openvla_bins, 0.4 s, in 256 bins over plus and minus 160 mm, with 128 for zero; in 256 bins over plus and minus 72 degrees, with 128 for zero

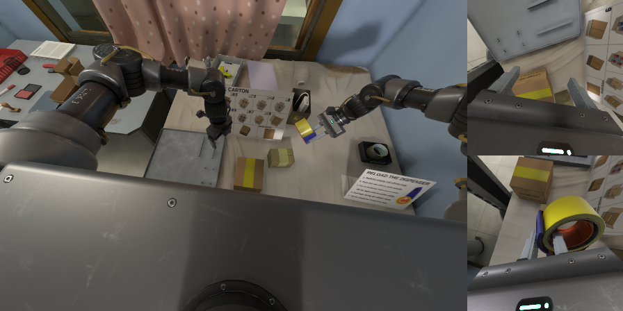R 349 -85 709, -57 48 66, -32 -88 36, 26. L -56 -80 728, 2 42 91, 62 -72 32, 97. Base. Camera 874, 0 -42 -91

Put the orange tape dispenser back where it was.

221 130 129 165 137 90 0 127 126 128 129 128 129 224 128 128 128
